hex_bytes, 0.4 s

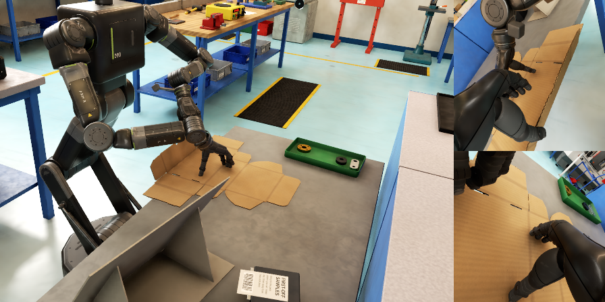R 9 762 1326, 4 100 2, 73 -4 69, 96, tips 15 -14 122, 21 105 124, 4 107 125, -13 107 122, -28 104 102. L -108 683 1444, 6 99 -11, -42 12 90, 72, tips 15 -3 125, 21 -91 126, 4 -91 125, -13 -91 122, -27 -91 108. Base. Camera 776, 4 46 89, 100 -8 0

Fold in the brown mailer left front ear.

8008008008008008000FA7FF8107FF8008008008008008008008008008008008007ED8937C47F9871B101928008468018017B68017FF7B98017FF7B88017F27C47E4800800800
